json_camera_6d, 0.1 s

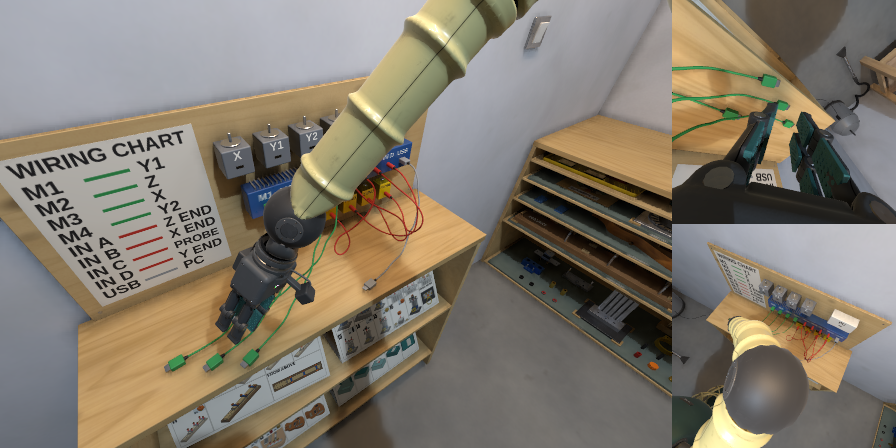R -167 167 522, -48 77 43, -44 21 -87, 28. Camera 1387, 1 -77 -64
{"arm": {"position": [-0.167, 0.167, 0.522], "rotation": [0.761, 0.603, -0.238, -0.441, 0.213, -0.872], "gripper": 0.028}}

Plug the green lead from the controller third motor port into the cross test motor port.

{"arm": {"position": [-0.164, 0.180, 0.524], "rotation": [0.903, 0.429, -0.011, -0.201, 0.401, -0.894], "gripper": 0.028}}
